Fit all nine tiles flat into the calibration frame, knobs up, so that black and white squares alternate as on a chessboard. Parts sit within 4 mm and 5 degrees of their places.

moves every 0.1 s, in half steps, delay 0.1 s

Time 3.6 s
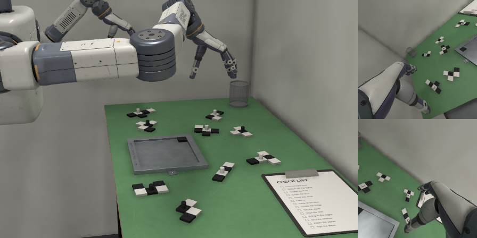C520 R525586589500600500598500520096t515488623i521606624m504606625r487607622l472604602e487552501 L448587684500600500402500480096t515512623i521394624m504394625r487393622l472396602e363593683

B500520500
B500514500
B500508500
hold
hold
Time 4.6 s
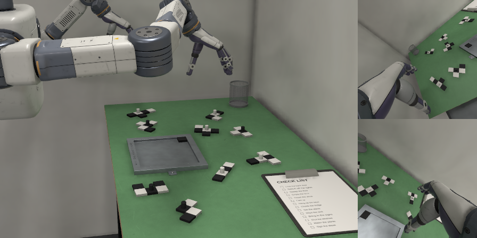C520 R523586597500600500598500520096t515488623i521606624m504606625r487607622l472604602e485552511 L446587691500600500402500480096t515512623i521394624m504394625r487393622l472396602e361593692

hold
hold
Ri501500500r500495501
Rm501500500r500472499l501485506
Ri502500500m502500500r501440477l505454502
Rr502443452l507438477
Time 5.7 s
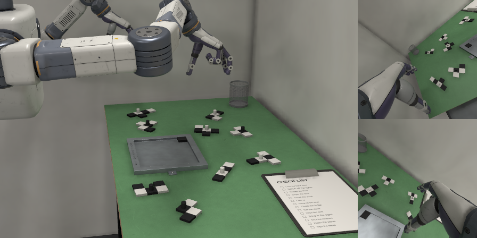C520 R523586597500600500598500520096t515488623i523606624m506606625r491540569l478538561e485552511 L446587691500600500402500480096t515512623i521394624m504394625r487393622l472396602e361593692

R497502503503500503500
R493506507507500505500
R488510514512502511500e500504494
R481514520518504517500e500502494
R473516527524504524500e500504492
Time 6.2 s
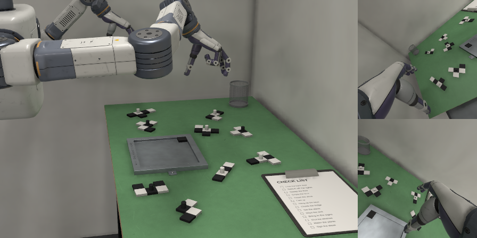C520 R521587600493599508598505519096t515488623i523606624m506606625r491540566l479539560e485553510 L446587691500600500402500480096t515512623i521394624m504394625r487393622l472396602e361593692

R464518532530506530500e501508489
R458516537534508534500e501510489
R451512541539512540500e501516486
R447506545544516549500e501518483
R442498547548522559500e501520480
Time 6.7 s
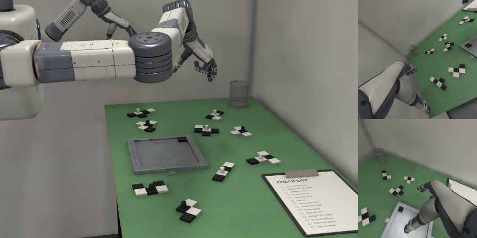C520 R510590610469588535595527516096t515488623i523606624m506606625r491540566l479539560e485555508 L446587691500600500402500480096t515512623i521394624m504394625r487393622l472396602e361593693

R442484547549526566500e501518480
R444474545550530573500e500520476
R452462543551534581500e500524479
R465448539551538589500e499522474
R480438532549542599500e497526473
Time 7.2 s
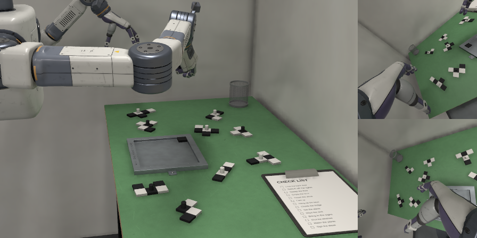C520 R495581624444527578562577518096t515488623i523606624m506606625r491540566l479539560e485561502 L446587691500600500402500480096t515512623i521394624m504394625r487393622l472396602e361593692

R497434521547546606500e497526473
R519430512545548613500e496526471
R542438502542550618500e495528470
R563448489539550624500e494528473
R581466476537550628500e493530471
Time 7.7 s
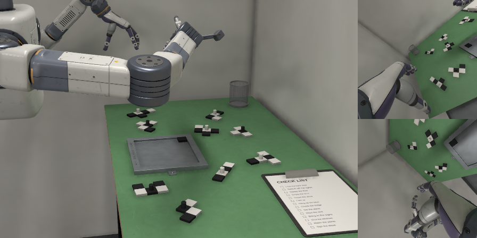C520 R503562627493458590485590541096t515488623i523606624m506606625r491540566l479539560e484567495 L446587691500600500402500480096t515512623i521394624m504394625r487393622l472396602e361593692

R595484465537550631500e492528470
R604510455535550635500
R605534446533550632500
R600556437533552632500
R589572431533552626500
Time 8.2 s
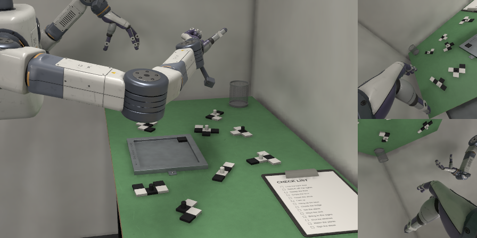C520 R531566614576477561442520579096t515488623i523606624m506606625r491540566l479539560e482572488 L446587691500600500402500480096t515512623i521394624m504394625r487393622l472396602e361593692

R575588427532552622500
R559596422529552619500e490520474
R539602424525552612500e490516474
R521602425523552606500e491512478
R505600425520554600500e491508478
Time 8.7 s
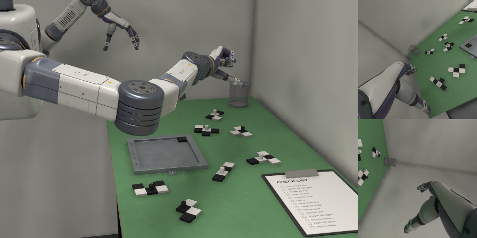C520 R545593594581553526497461592096t515488623i523606624m506606625r491540566l479539560e480577481 L446587691500600500402500480096t515512623i521394624m504394625r487393622l472396602e361593692

R493596426516554593500e491506478
R484586426512554586500e491504478
R480572427507552574500e493502480
R480556430504548564500e493500480
R479542438501542552500
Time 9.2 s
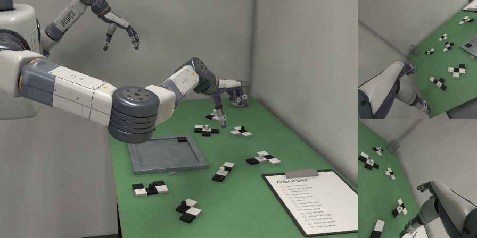C520 R539615574533594507562472573096t515488623i523606624m506606625r491540566l479539560e477578476 L446587691500600500402500480096t515512623i521394624m504394625r487393622l472396602e361593692

R482530444499538544500
R481522452497532535500
R484516458496526528500
R486512467496520522500
R491508475496516517500
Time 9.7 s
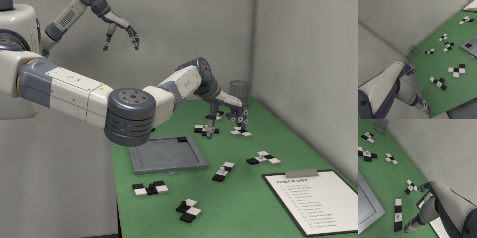C520 R534621562505600501584495554096t515488623i523606624m506606625r491540566l479539560e476578473 L446587691500600500402500480096t515512623i521394624m504394625r487393622l472396602e361593692

R495504486498510510500
R497502494500504506500
hold
hold
hold
R500506500t500511501i500485501m500488500
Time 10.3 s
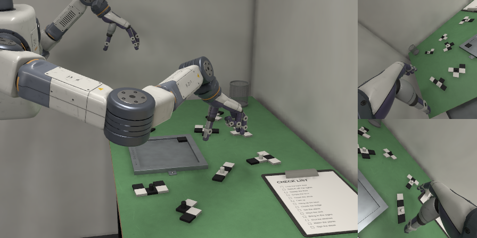C520 R533622560500600500587500550096t515488623i523606624m506606625r491540566l479539560e476578473 L446587691500600500402500480096t515512623i521394624m504394625r487393622l472396602e361593692

R500512500
R500518500t500513501i500488500m500488500
R501520499t500512500i501489500m500488500
R501522499t500512500i501488500m500488500
R500524500t500511500i500488500m500488500
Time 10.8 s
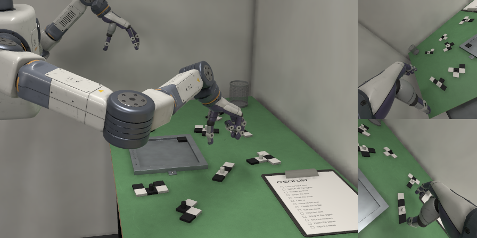C520 R533625560500600500587500550065t515506625i524585626m506588625r491540566l479539560e476579473 L446587691500600500402500480096t515512623i521394624m504394625r487393622l472396602e361593692

R500524500t500511500i500489500m500488500
R500526500t500510500i500495500m500489500
R500526500t500508500i500496500m501495500
R500528500t500503500m501497500
R501528499t500499500i500499500m500499500
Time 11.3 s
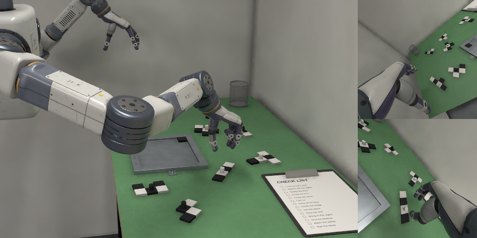C520 R533632560500600500587500550037t515521625i524572626m506573625r491540566l479539560e475582473 L446587691500600500402500480096t515512623i521394624m504394625r487393622l472396602e361593692

R500528497t500505499i500496499m500496499r500500499l500501499
R500526497t500502500i500499500m500499500r499500500
R500524500
R500522500i500502500
R500522500i500501500m500501500
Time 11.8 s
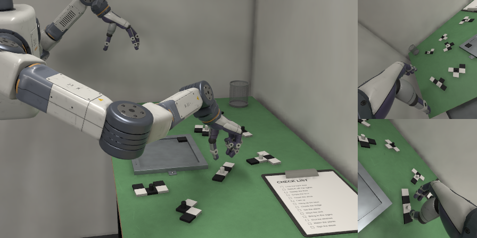C520 R533639560500600500586500550033t515522624i524571625m507571625r490540566l479540559e474586473 L446587691500600500402500480096t515512623i521394624m504394625r487393622l472396602e361593692

R501518499
R500514500
R500508500
hold
hold
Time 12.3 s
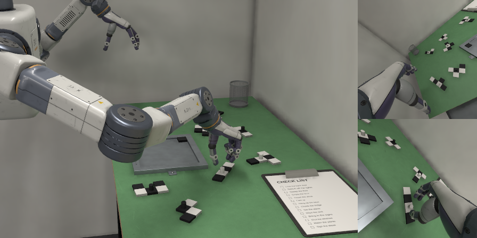C520 R533642560500600500587500550034t515522625i524571625m507571625r490540566l479540559e474587474 L446587691500600500402500480096t515512623i521394624m504394625r487393622l472396602e361593692

hold
R500506500
R499512499
R499518499
R499522499e500500500
R497522500e499504501
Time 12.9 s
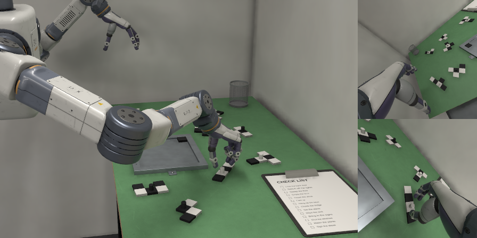C520 R533645560500600500587500550034t515522625i524571625m507571625r490540566l479540559e473588474 L446587691500600500402500480096t515512623i521394624m504394625r487393622l472396602e361593692

R499520499e499506501
R499518499
R500514497
R500508500
hold
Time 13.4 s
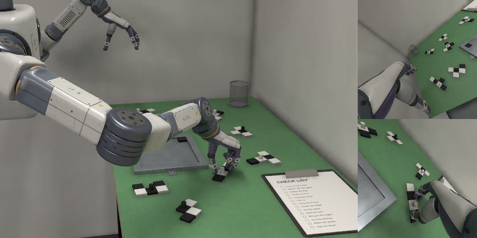C520 R533649559500600500587500550034t515522625i524571625m507571625r490540566l479540559e473589474 L446587691500600500402500480096t515512623i521394624m504394625r487393622l472396602e361593692

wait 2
Rt500506500i500495500m500495500
hold
Rt500505500i500495500m500495500
Rt500505500i500495500m500495500
Rt500504500i500495500m500495500
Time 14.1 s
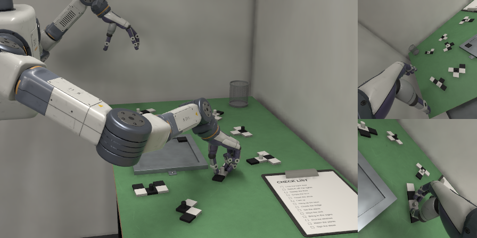C520 R533649559500600500587500550022t515528625i524566625m507566625r490540566l479540559e473590474 L446587691500600500402500480096t515512623i521394624m504394625r487393622l472396602e361593692

Rt500505500i500495500m500495500
Rt500505500i500495500m500495500
Rt500505500i500495500m500495500
Rt500505500i500494500m500495500
Rt500505500i500494500m500494500
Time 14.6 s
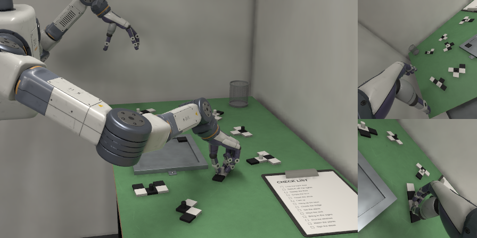C520 R533649559500600500587500550008t515535625i524558626m507558626r490540566l479540559e473589474 L446587691500600500402500480096t515512623i521394624m504394625r487393622l472396602e361593692

Rt500504499i499498499m500498499
Rt501511496i498496498m499496497r500500498l500500499
Rt502517493i498494497m499494496r500500497l500500497
Rt502518493i498492497m499492496
Ri498490496m500491496r500500497l501501498
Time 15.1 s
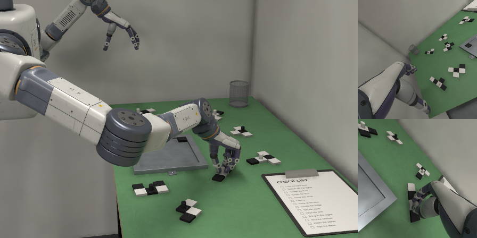C520 R533649559500600500587500550004t515538624i524557626m506556625r490540564l478540557e473590474 L446587691500600500402500480096t515512623i521394624m504394625r487393622l472396602e361593692

Rr500500497l501501498
Rl501501498
Rt501517494m499492496r500500497l500500498
hold
R500498500r500501497l500500498
R496488501500502500500
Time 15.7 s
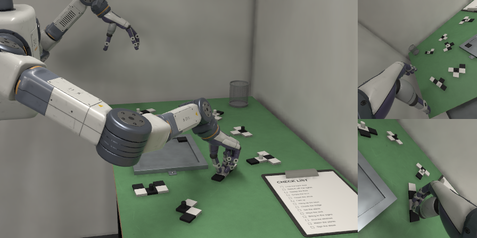C520 R533649559500600500587500550003t515538624i524556625m506556625r490540559l478540554e473590474 L446587691500600500402500480096t515512623i521394624m504394625r487393622l472396602e361593692

R490476504500506500500
R477468507500514500500r500501498l500501498
R461466511500524500500
R447470516500530500500
R439476519500534500500t500516494r500502499
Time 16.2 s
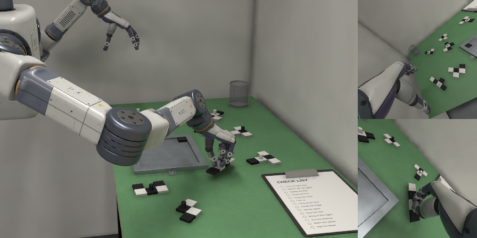C520 R527643561500600500592500539003t515538624i524556625m506556625r490542556l478542551e473589474 L446587691500600500402500480096t515512623i521394624m504394625r487393622l472396602e361593692

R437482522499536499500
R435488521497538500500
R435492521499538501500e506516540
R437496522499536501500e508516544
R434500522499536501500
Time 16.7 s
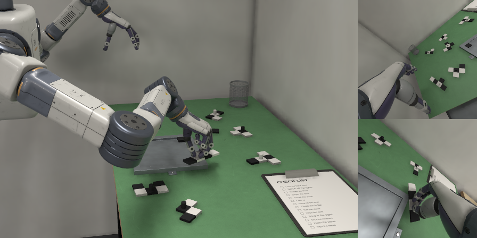C520 R513639565500600500599500512003t515538624i524556625m506556625r490543555l478542551e473593480 L446587691500600500402500480096t515512623i521394624m504394625r487393622l472396602e361593692

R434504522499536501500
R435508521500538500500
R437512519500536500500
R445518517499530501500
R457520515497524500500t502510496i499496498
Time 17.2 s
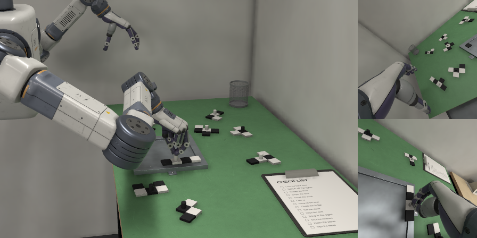C520 R495641571501600500597500477000t514545622i523552624m506552623r490543555l478542551e472602495 L446587691500600500402500480096t515512623i521394624m504394625r487393622l472396602e361593692

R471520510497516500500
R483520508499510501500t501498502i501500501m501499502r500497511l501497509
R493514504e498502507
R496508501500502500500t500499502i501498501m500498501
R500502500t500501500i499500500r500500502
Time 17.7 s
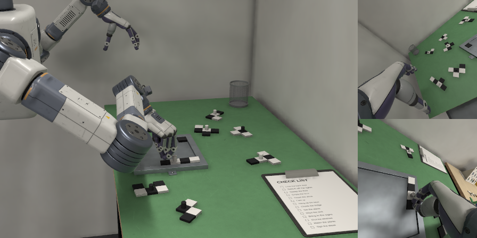C520 R490645573500600499594500467000t515542624i524553625m507552625r490540565l479539559e471605499 L446587691500600500402500480096t515512623i521394624m504394625r487393622l472396602e361593692

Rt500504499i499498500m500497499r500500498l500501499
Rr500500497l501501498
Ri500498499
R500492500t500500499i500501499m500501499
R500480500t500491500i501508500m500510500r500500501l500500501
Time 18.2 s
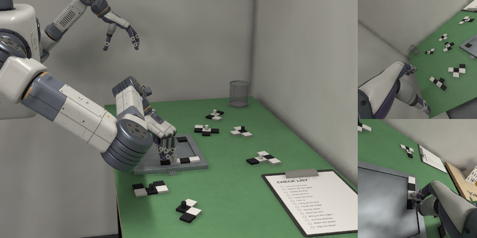C520 R490645573500600499594499467000t515542624i523552625m507551625r490540563l479540558e471605499 L446587691500600500402500480096t515512623i521394624m504394625r487393622l472396602e361593692

R501478501t500483500i501514500m501517500r500500502l500500502
R504482502499498499500t500483500i500515500m500517500
R510492502497496497500t500489500i500511500r500500502
R513496502499492496500m499504500
R515500502499492496500
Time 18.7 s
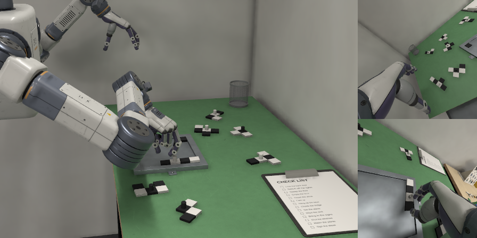C520 R491641574502600498595498469030t515525624i524570625m507570625r490540566l479540559e472603500 L446587691500600500402500480096t515512623i521394624m504394625r487393622l472396602e361593692

R517502504499490496500
R515502505499490496500
R515502505499492496500
R514500504499494496500
R513502502499494496500
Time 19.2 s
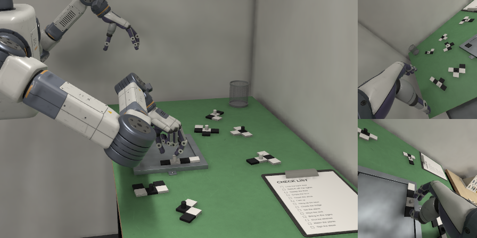C520 R495641574505600497597494476032t515523624i524571625m506571625r490540566l479540559e473602499 L446587691500600500402500480096t515512623i521394624m504394625r487393622l472396602e361593692

R510500502
R507500502499496499500
hold
hold
hold
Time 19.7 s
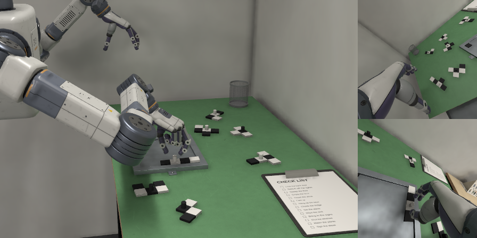C520 R497641575507600496598492479032t515523624i524571625m506571625r490540566l479540559e474601499 L446587691500600500402500480096t515512623i521394624m504394625r487393622l472396602e361593692

R500506500
R503512500
R503518500
R503518500
R503518500
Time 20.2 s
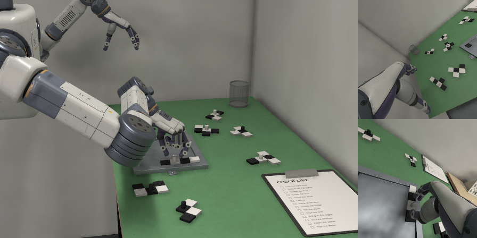C520 R497644575507600497598492479032t515523624i524571625m506571625r490540566l479540559e473602498 L446587691500600500402500480096t515512623i521394624m504394625r487393622l472396602e361593692

R503514500e501498499
R501510501
hold
hold
hold
Rt500512500i500489500m500489500
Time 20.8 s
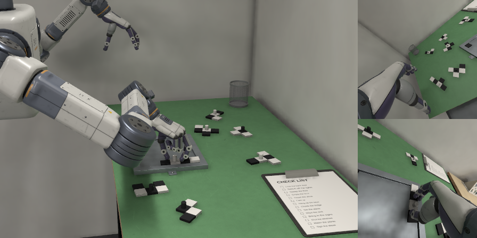C520 R498647575507600497598492479032t515523624i524571625m506571625r490540566l479540559e473602498 L446587691500600500402500480096t515512623i521394624m504394625r487393622l472396602e361593692

hold
Rt500511500i499489500m500489500
Rt500503499i499498499m500498499r500500499
Rt500502500i500497500m500497500r499500500
Rt500502499m500498499r500500499
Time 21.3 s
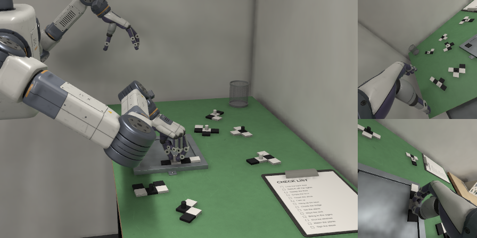C520 R498647575507600497598492479009t515535624i524559625m506559625r490540566l479540559e473602498 L446587691500600500402500480096t515512623i521394624m504394625r487393622l472396602e361593692

Rt500503499i500498500r500500497l500500498
Rt500504499i499498499m500498499
Rt500503499r500500497l500500497
Rr500501498
Rr500501498l500500498
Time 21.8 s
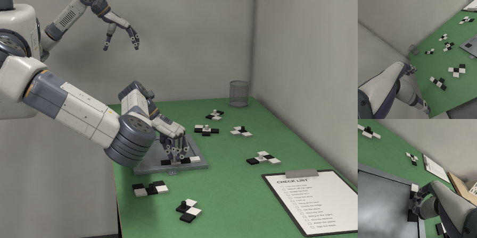C520 R498647575507600497598492479007t515536624i523557625m506558625r490540562l479540557e473602498 L446587691500600500402500480096t515512623i521394624m504394625r487393622l472396602e361593692

Rt500504499m500497499r500501498
Rl500501499
Rl500501499
R497496500
R493490498501498501500
R488488495503496503500
R483490493503496506500
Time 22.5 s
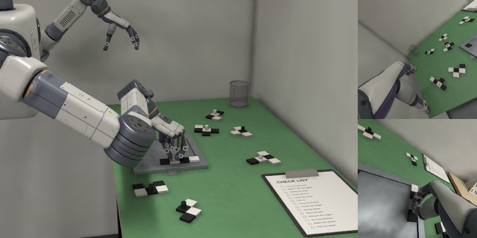C520 R496645575507600498598493480006t515536624i523557625m507558625r490541560l478541555e473602497 L446587691500600500402500480096t515512623i521394624m504394625r487393622l472396602e361593692

R478494493503494506500
R476496494502494509500
R479500495504494507500
R482502495503496506500
R488504495501496504500
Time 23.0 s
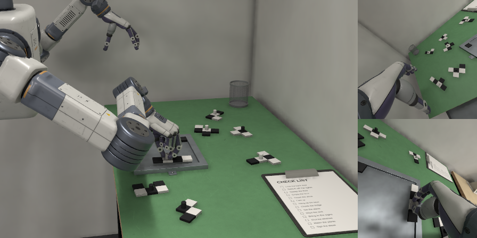C520 R492644573501600500599499485006t515536624i523557625m507558625r490541560l478541555e472602495 L446587691500600500402500480096t515512623i521394624m504394625r487393622l472396602e361593692

R492502497
R496502498
R497502500
hold
hold
